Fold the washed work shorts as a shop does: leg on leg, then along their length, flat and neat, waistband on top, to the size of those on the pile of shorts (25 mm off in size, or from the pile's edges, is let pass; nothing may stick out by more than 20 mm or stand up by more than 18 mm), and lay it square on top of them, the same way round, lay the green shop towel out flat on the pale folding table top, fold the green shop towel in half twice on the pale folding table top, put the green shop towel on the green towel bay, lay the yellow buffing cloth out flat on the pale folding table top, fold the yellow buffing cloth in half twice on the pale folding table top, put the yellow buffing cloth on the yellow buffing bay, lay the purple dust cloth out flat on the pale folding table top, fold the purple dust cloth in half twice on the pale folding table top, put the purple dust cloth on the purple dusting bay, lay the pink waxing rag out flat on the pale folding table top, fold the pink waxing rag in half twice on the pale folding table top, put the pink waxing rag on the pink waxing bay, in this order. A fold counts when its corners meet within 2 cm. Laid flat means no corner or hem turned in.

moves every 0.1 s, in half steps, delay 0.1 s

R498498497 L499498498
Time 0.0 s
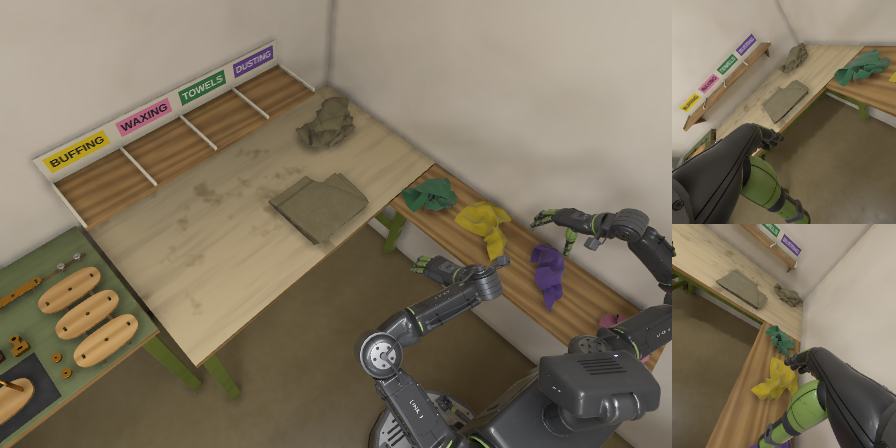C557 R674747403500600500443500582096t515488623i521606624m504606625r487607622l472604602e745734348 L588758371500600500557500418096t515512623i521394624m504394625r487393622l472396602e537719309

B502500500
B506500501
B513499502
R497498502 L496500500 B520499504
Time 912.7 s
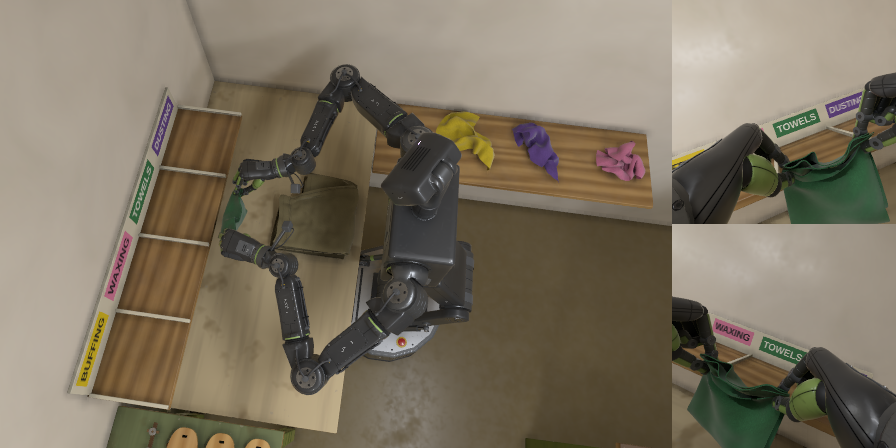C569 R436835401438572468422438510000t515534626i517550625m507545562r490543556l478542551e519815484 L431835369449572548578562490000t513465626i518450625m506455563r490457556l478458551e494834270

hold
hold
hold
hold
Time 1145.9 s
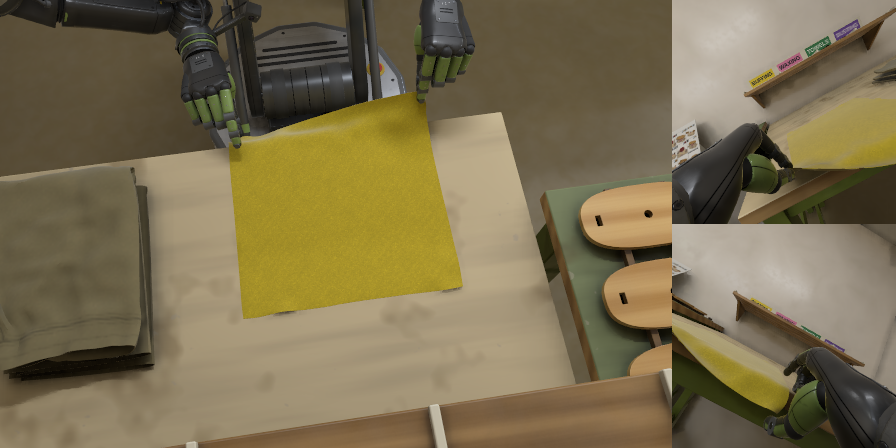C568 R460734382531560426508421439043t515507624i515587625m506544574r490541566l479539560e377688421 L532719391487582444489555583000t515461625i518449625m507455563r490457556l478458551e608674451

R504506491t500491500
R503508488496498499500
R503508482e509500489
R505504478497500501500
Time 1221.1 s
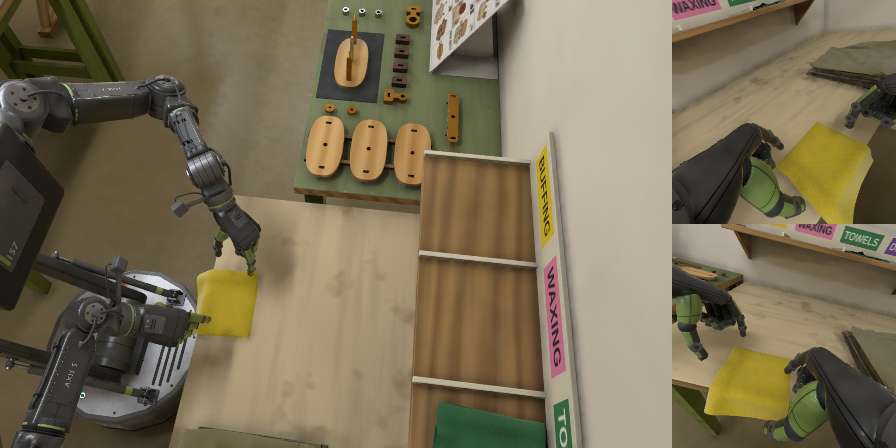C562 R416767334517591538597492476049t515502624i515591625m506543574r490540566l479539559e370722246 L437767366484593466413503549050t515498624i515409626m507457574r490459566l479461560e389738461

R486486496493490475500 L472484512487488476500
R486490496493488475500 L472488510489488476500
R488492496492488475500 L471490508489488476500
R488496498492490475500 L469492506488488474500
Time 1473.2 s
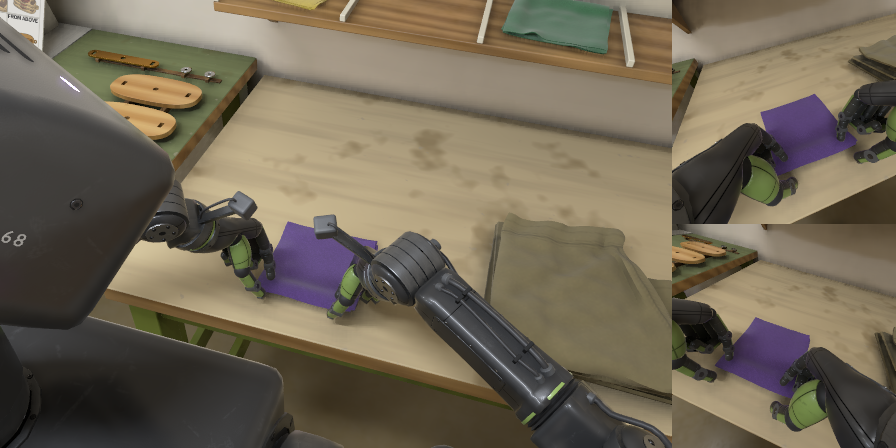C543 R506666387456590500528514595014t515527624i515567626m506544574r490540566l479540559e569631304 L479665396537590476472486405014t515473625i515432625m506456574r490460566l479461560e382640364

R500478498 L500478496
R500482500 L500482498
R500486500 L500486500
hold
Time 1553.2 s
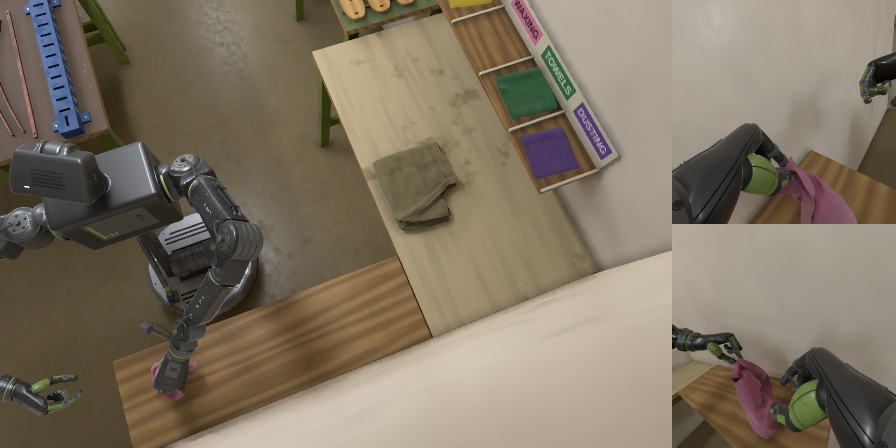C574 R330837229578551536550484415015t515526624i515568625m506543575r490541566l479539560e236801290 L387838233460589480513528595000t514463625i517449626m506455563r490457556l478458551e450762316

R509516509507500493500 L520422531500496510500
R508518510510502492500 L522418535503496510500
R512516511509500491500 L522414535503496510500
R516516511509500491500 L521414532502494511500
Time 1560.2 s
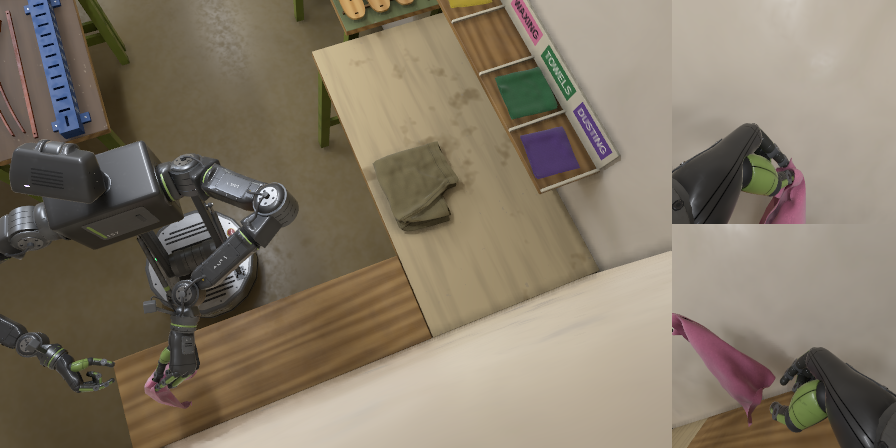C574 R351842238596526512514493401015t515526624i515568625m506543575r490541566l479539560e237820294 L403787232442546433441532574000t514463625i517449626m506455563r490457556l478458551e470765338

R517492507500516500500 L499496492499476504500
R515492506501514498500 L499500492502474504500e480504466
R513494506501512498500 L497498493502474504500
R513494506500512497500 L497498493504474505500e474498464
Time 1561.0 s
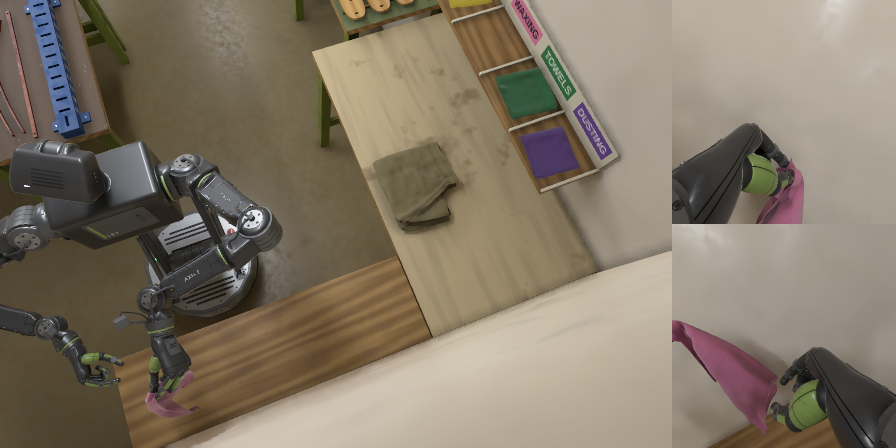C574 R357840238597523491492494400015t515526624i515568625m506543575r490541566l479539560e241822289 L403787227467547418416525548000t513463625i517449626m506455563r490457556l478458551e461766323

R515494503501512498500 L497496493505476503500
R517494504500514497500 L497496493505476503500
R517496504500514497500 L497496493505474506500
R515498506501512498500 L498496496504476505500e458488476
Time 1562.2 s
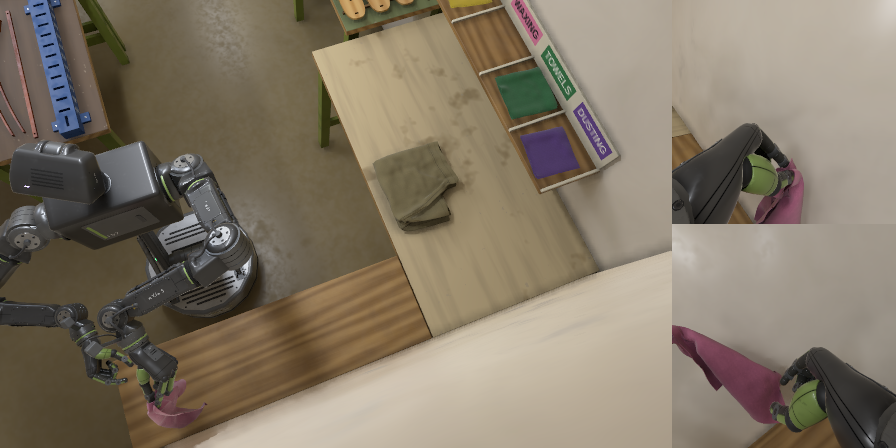C574 R363838239594521474474496403015t515526624i515568625m506543575r490541566l479539560e250834284 L403787223494552415403517518000t513463625i517449626m506455563r490457556l478458551e443762311

hold
hold
hold
hold
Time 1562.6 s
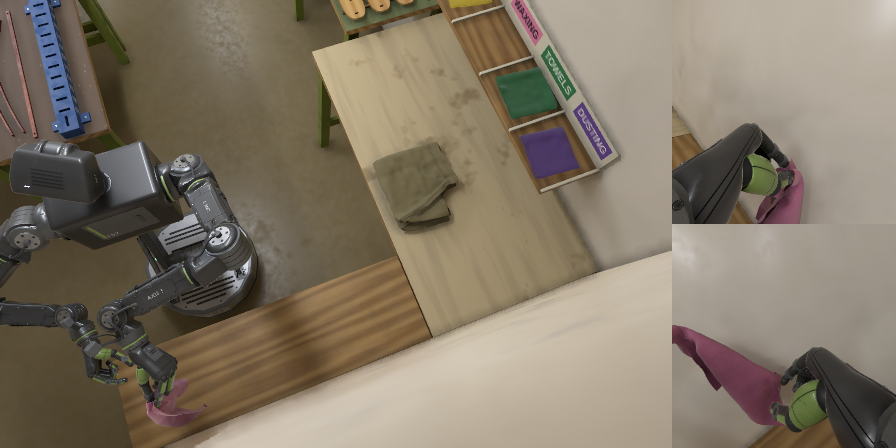C574 R363838239594521474475496403015t515526624i515568625m506543575r490541566l479539560e250834284 L403787223494552415403517518000t513463625i517449626m506455563r490457556l478458551e443762311

hold
hold
hold
hold
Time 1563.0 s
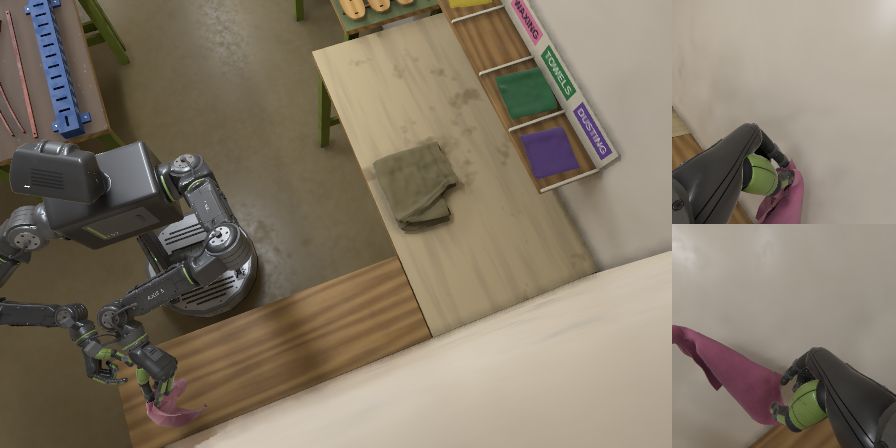C574 R363838239594521474475496403015t515526624i515568625m506543575r490541566l479539560e250834284 L403787223494552415403517518000t513463625i517449626m506455563r490457556l478458551e443762311

hold
hold
hold
hold
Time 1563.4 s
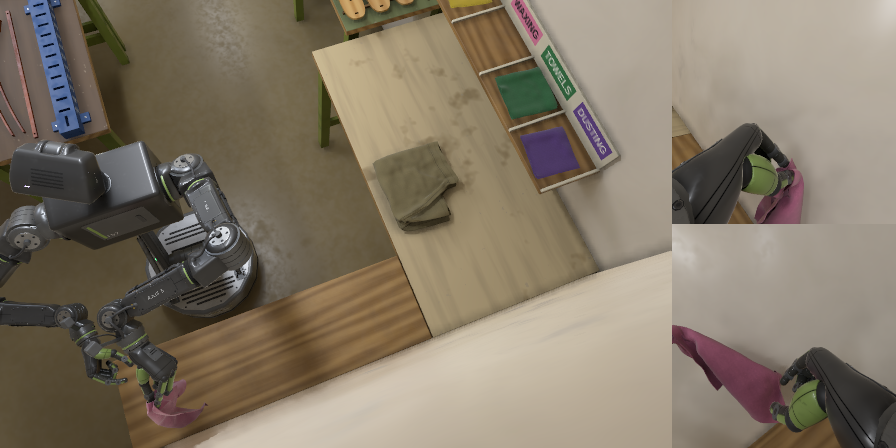C574 R363838239594521474475496403015t515526624i515568625m506543575r490541566l479539560e250834284 L403787223494552415403517518000t513463625i517449626m506455563r490457556l478458551e443762311

hold
hold
R502502504493500503500
R501508506488500506500
R501512508484502508500
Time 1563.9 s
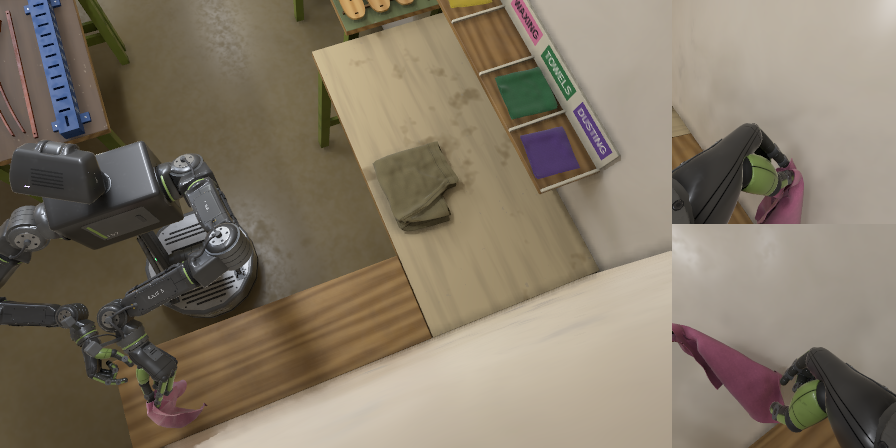C574 R363840239594522473475492404015t515526624i515568625m506543575r490541566l479539560e250834285 L403787223494552415403517518000t513463625i517449626m506455563r490457556l478458551e443762311

R503512510480502511500
R503514510475502512500
R503516510472502515500
R505518511472502515500
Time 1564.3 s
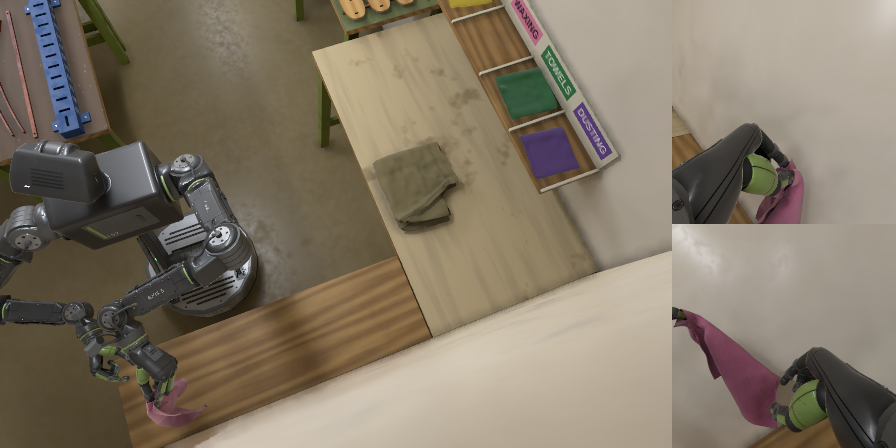C574 R363843240592525469475476406015t515526624i515568625m506543575r490541566l479539560e251837286 L403787223494552415403517518000t513463625i517449626m506455563r490457556l478458551e443762311

R506518509472502515500
R509518509471502514500
R510520507472502515500
R510520507472502515500
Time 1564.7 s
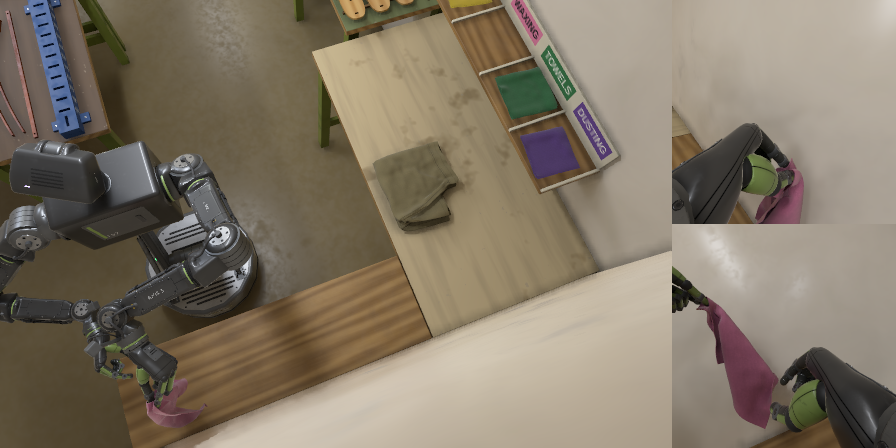C574 R364848241588528461478452415015t515526624i515568625m506543575r490541566l479539560e253842288 L403787223494552415403517518000t513463625i517449626m506455563r490457556l478458551e443762311

R510520507472502515500
R510520507471502514500
R510520507471502514500
R511520508472502515500
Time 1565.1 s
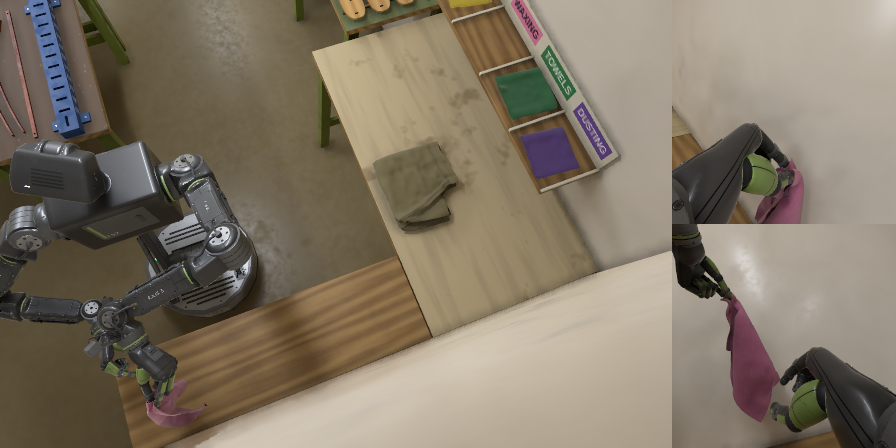C574 R366852241584528454482435426015t515526624i515568625m506543575r490541566l479539560e255845289 L403787223494552415403517518000t513463625i517449626m506455563r490457556l478458551e443762311

R511520505472502515500e515512496
R512520504472502515500
R515520503472502515500
R515520503472502515500
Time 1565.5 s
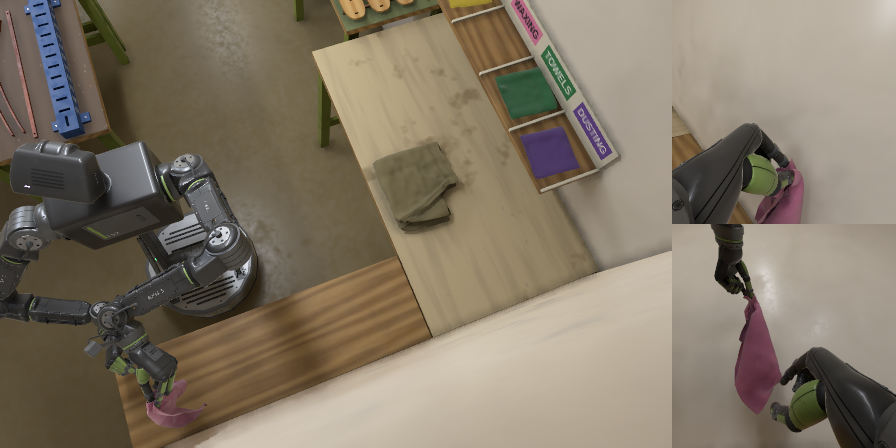C574 R368857242581527447489419442015t515526624i515568625m506543575r490541566l479539560e258849289 L403787223494552415403517518000t513463625i517449626m506455563r490457556l478458551e443762311

R516522501471502514500
R517522500471502514500
R520524499472502515500
R521522498472502515500
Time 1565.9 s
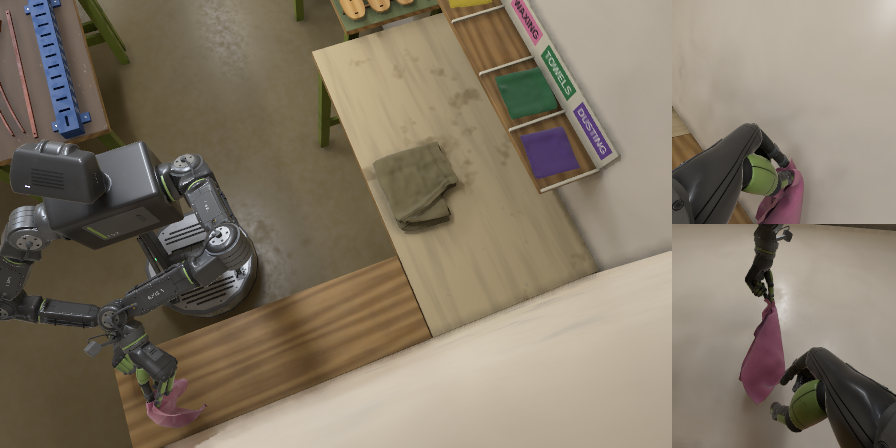C574 R371862241577524440498408461015t515526624i515568625m506543575r490541566l479539560e262852288 L403787223494552415403517518000t513463625i517449626m506455563r490457556l478458551e443762311

R521522498472502515500
R520520499475502514500
R518516498478502511500
R516514501481502509500
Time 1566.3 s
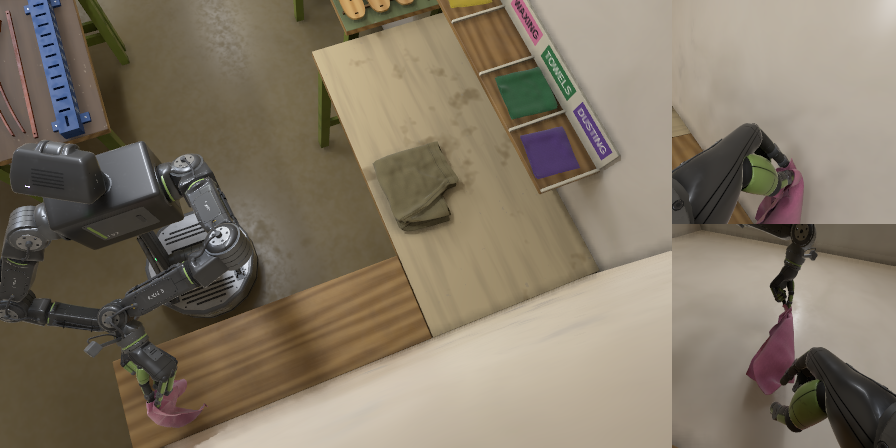C574 R375867240573520435508403479015t515526624i515568625m506543575r490541566l479539560e268855287 L403787223494552415403517518000t513463625i517449626m506455563r490457556l478458551e443762311

R513512502487502508500
R508506503
hold
hold
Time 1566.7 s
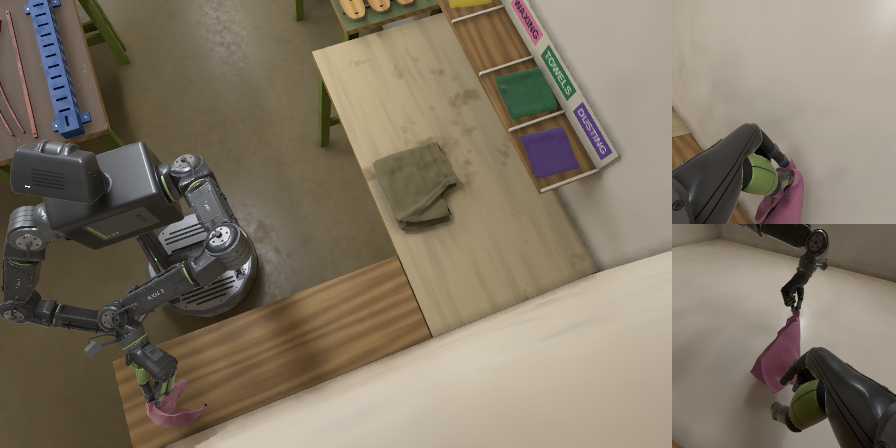C574 R377869240572517433511402487015t515526624i515568625m506543575r490541566l479539560e271857287 L403787223494552415403517518000t513463625i517449626m506455563r490457556l478458551e443762311

R504498501498500499500
R508498496497500498500
R513498492495500497500e521500488
R515496489493500495500
R518496485492500494500
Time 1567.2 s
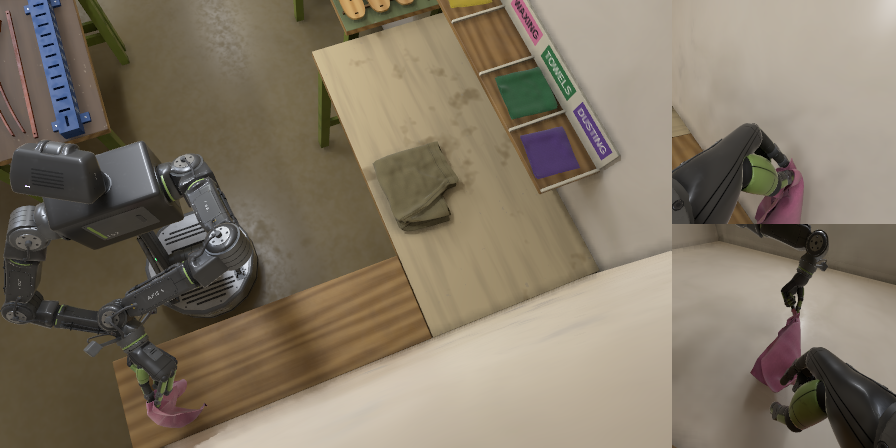C574 R379869239572515432510401489015t515526624i515568625m506543575r490541566l479539560e273857286 L403787223494552415403517518000t513463625i517449626m506455563r490457556l478458551e443762311

R518496485492500494500
R518494485493500495500
R518492485495500497500
R520492485
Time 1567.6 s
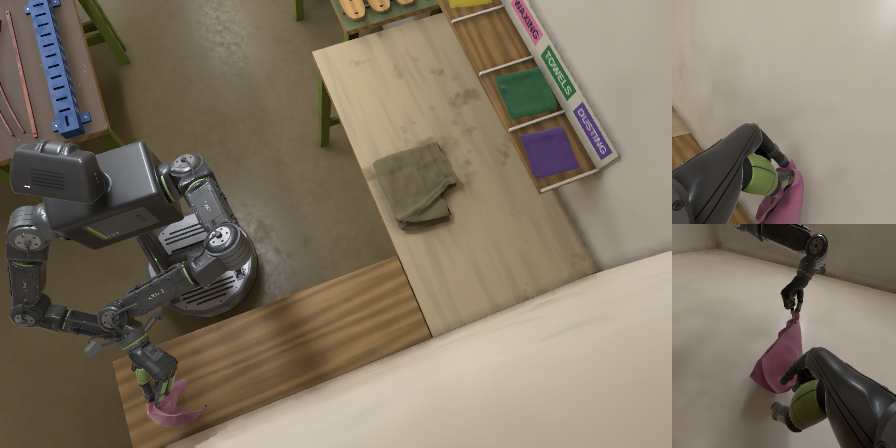C574 R383868235573508432506400494015t515526624i515568625m506543575r490541566l479539560e279858284 L403787223494552415403517518000t513463625i517449626m506455563r490457556l478458551e443762311

R519494487
R518496488
R517494490
R513494492
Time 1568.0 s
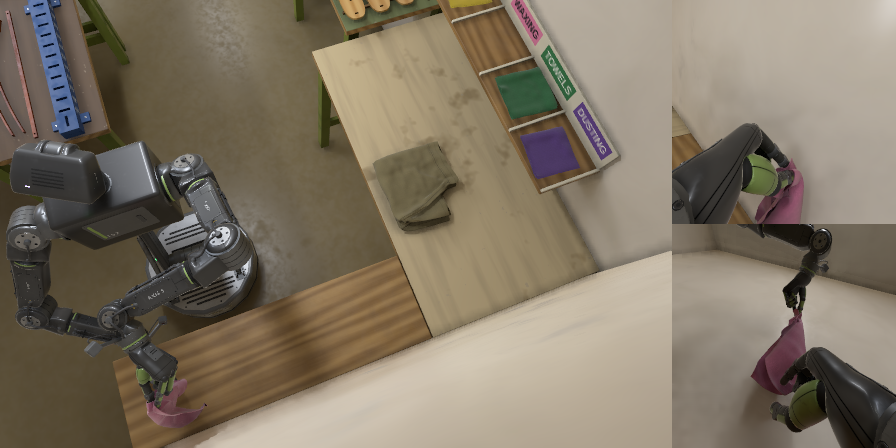C574 R387867232573507432505400495015t515526624i515568625m506543575r490541566l479539560e283859282 L403787223494552415403517518000t513463625i517449626m506455563r490457556l478458551e443762311

R509494494
hold
R502498501
hold
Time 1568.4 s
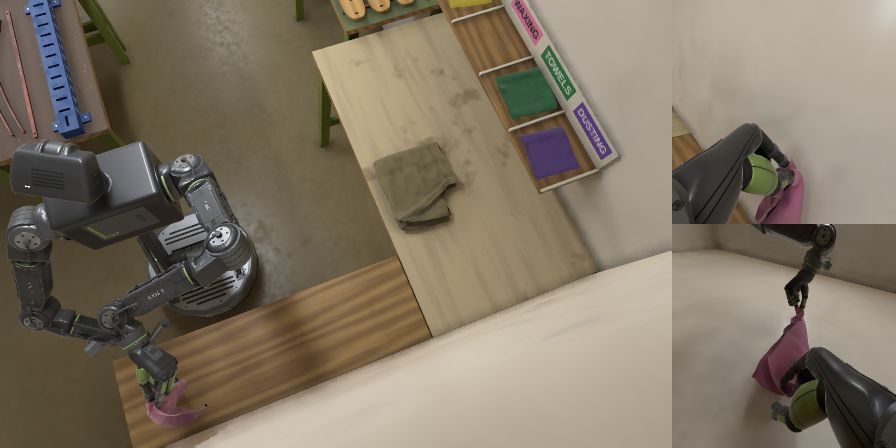C574 R389867230573507432505400495015t515526624i515568625m506543575r490541566l479539560e285859281 L403787223494552415403517518000t513463625i517449626m506455563r490457556l478458551e443762311

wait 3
R500496503t500505500i500495500
R500494503
R500494503i500495500
R500494503t500504500i500494500
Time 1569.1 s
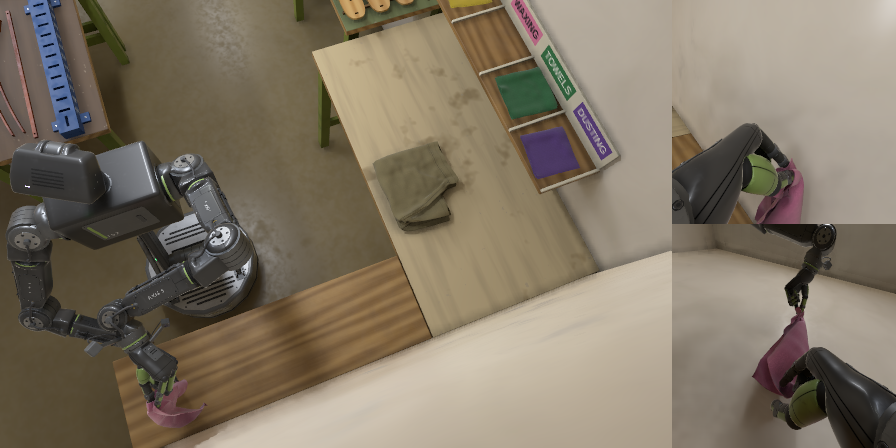C574 R389866230573507432505400495009t515530624i515564626m506543575r490541566l479539560e285859281 L403787223494552415403517518000t513463625i517449626m506455563r490457556l478458551e443762311

R499492502i500494500
Rt500503500i501494500
R498494503t500504500i501494500
R499492504t500504500i501494500
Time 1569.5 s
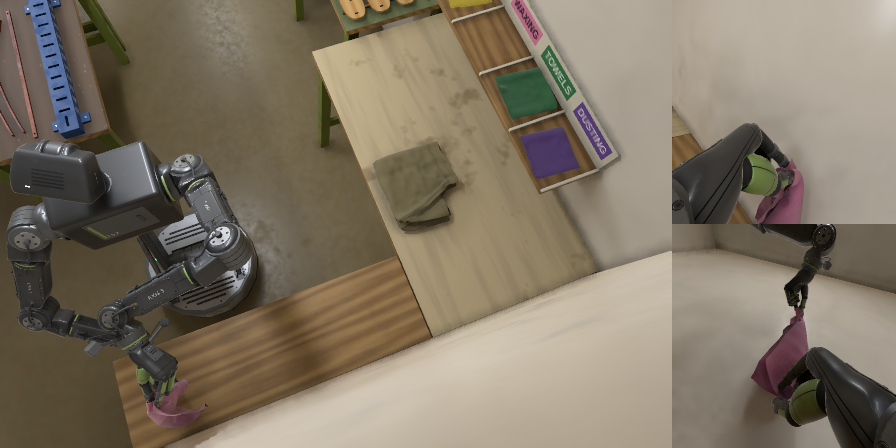C574 R388866230573507432505400495002t515533624i516557626m506543575r490541566l479539560e285858281 L403787223494552415403517518000t513463625i517449626m506455563r490457556l478458551e443762311

R499492504t500504500i501494499
R500494503t500504500i501494498
Rt500504500i501495498
Rt500505500i500497499
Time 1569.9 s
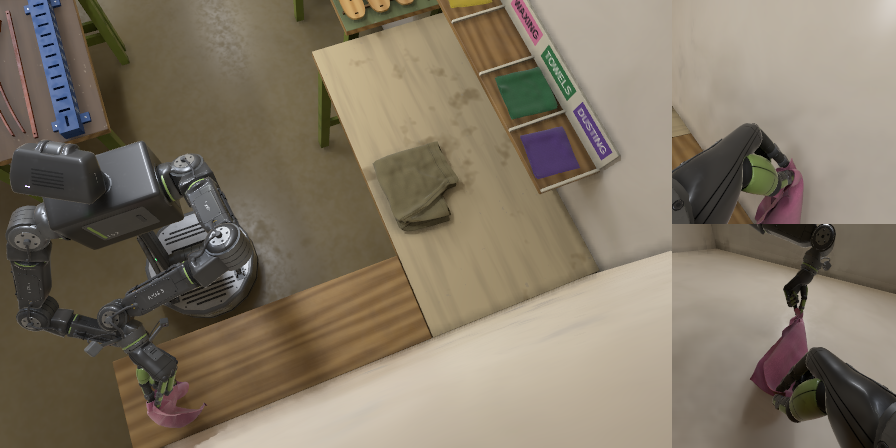C574 R388865230573507432505400495000t515537625i517551625m506543575r490541566l479539560e284858281 L403787223494552415403517518000t513463625i517449626m506455563r490457556l478458551e443762311

Rt500506500
Rt500507500
Rt500508499
Ri500497499
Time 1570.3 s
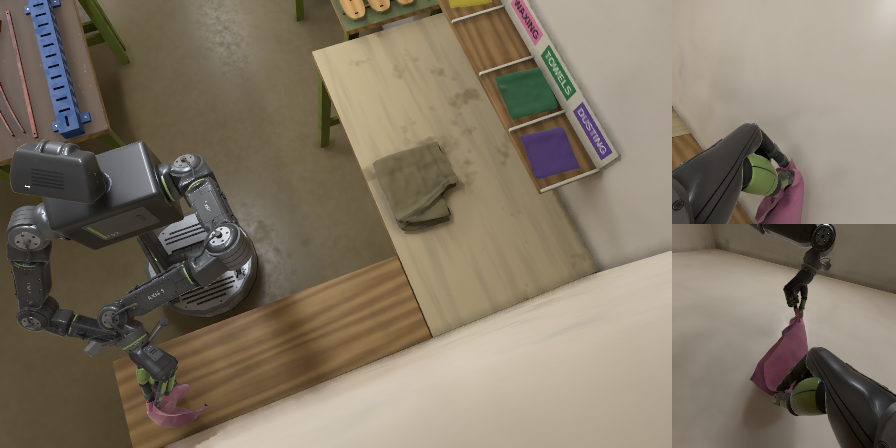C574 R388865230573507432505400495000t515540626i516553626m506543575r490541566l479539560e284858281 L403787223494552415403517518000t513463625i517449626m506455563r490457556l478458551e443762311

Rt501507497i501495498m500500499l500500499
Rt502511496i502490497m500500497r500500497l500500497
Rt502513495i502488496
Rm500500497r500500497l500500497
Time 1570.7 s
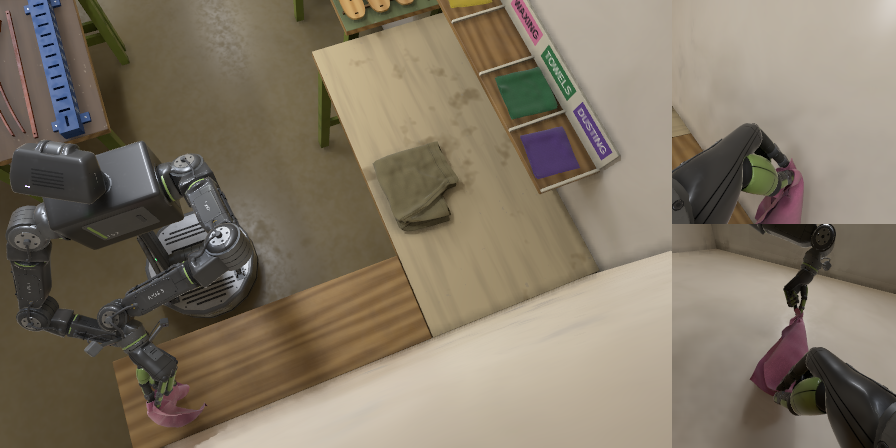C574 R388865230573507432505400495000t514542625i517552626m506543572r490540564l479540557e284858281 L403787223494552415403517518000t513463625i517449626m506455563r490457556l478458551e443762311

Rm500500497r500500497l500500498
Rm500500497l500500498
Rm500500497r500500497l501501498
R500496503m500500497r500500497l501501498e501512516
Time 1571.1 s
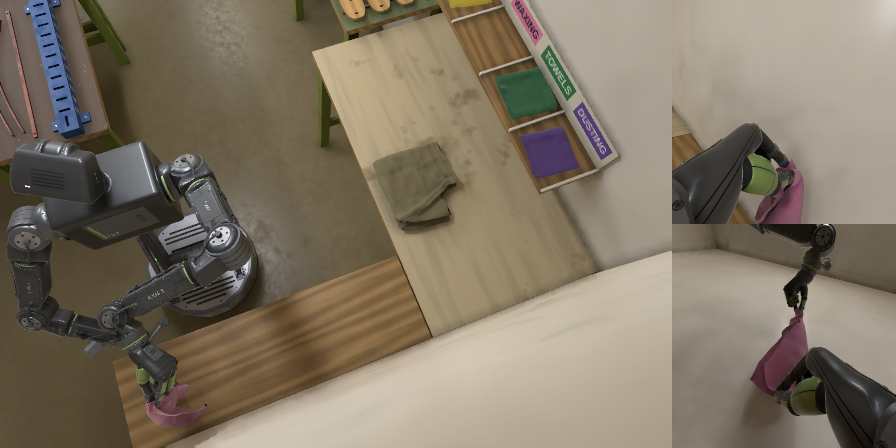C574 R388865230573507432505400495000t514542625i517552626m506543569r490540561l479540555e284858281 L403787223494552415403517518000t513463625i517449626m506455563r490457556l478458551e443762311

Rm500500497l500501498e503528534
Rm500500497r500501497l500500498e506534543
Rm500500497l500500498e508534545
Rm500501498l500501498e512532545
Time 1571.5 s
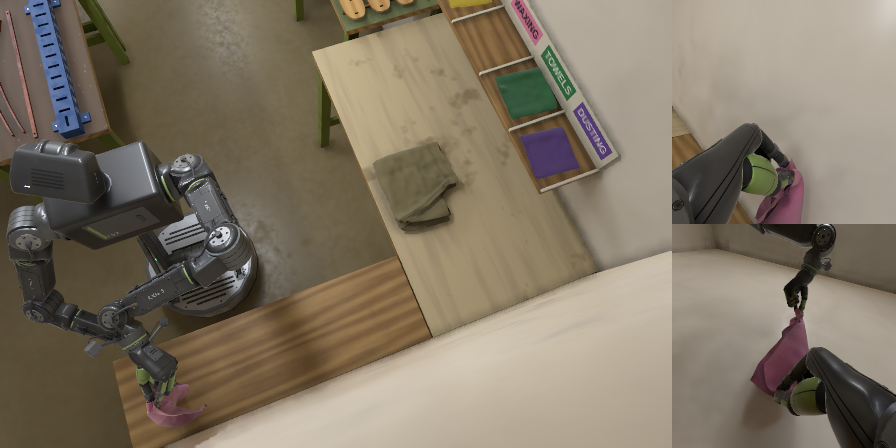C574 R388865230573507432505400495000t514542625i517552626m506544565r490541558l479541552e284863287 L403787223494552415403517518000t513463625i517449626m506455563r490457556l478458551e443762311

Rm500501498r499501499e517532546
Rm500501499e519528545
Rr500501499e521526544
Rr500501499e523524541
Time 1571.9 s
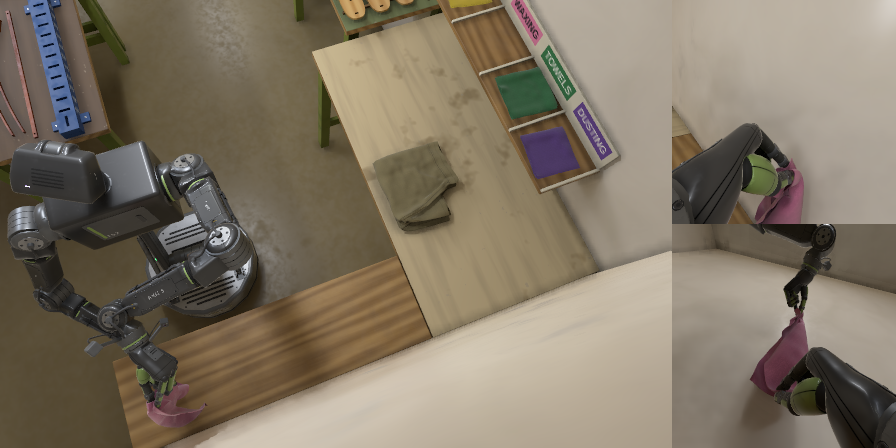C574 R388864230573507432505400495000t514542625i517552626m506545563r490542556l478542551e288871300 L403787223494552415403517518000t513463625i517449626m506455563r490457556l478458551e443762311

Re526522540
Re527518538
Re528516537
Re529514535
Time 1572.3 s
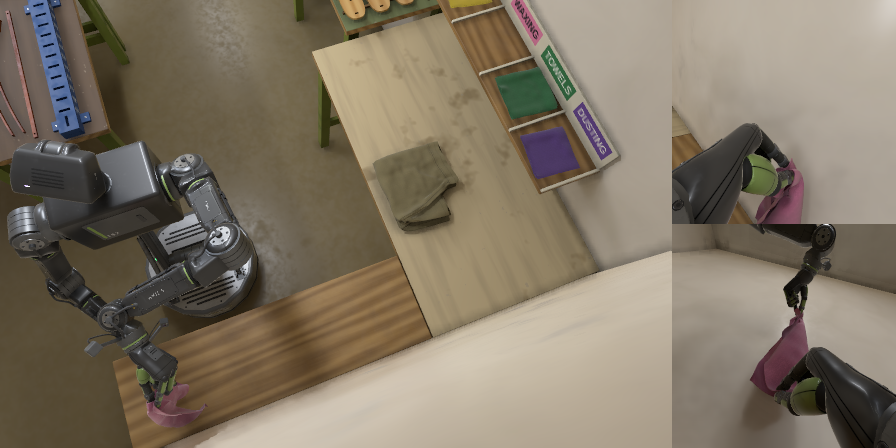C574 R388864230573507432505400495000t514542625i517552626m506545563r490543556l478542551e292874307 L403787223494552415403517518000t513463625i517449626m506455563r490457556l478458551e443762311

Re532512535
Re531510532
R489490505503498502500 L507498507498504499500
R477478506508498506500 L516498511500510497500
